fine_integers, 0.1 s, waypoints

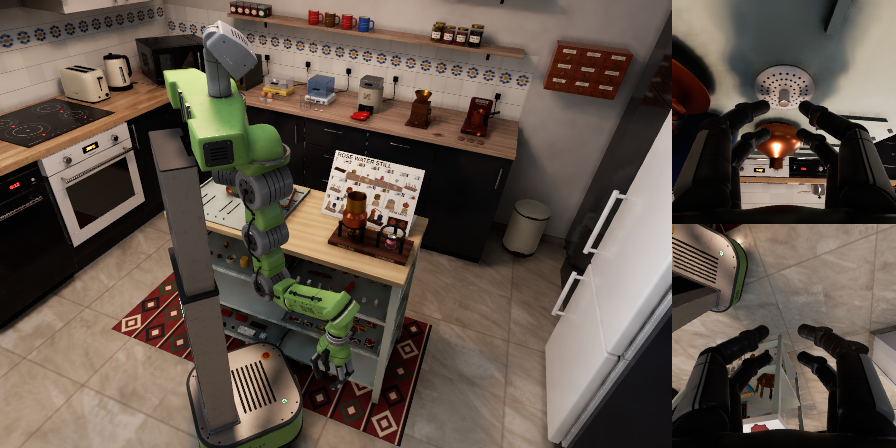R 150 -499 71, -9 -4 -100, 43 -90 0, 31, tips 18 -24 147, 18 23 146, -18 24 147, -18 -24 146. L 253 593 46, -38 33 -86, -66 -75 0, 31, tips 19 23 147, 18 -24 147, -18 -24 147, -18 24 147. Base. Camera -207 -1132 1109, 39 72 -58, 90 -44 6
15047,-49861,7117,30398,6888,-1493,3100,1829,-2364,14651,1842,2336,14631,-1842,2393,14681,-1842,-2361,14639,25257,59272,4589,-26787,10199,7252,3126,1870,2350,14698,1842,-2376,14656,-1842,-2376,14655,-1842,2364,14650,0,0,0

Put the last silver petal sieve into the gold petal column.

15083,-49887,7093,30378,6884,-1502,3008,1829,-2228,14646,1842,2271,14616,-1842,2384,14686,-1842,-2392,14647,25291,59268,3898,-26656,10146,7497,3152,1868,2264,14626,1842,-2406,14664,-1842,-2406,14663,-1842,2393,14658,22,9,-4
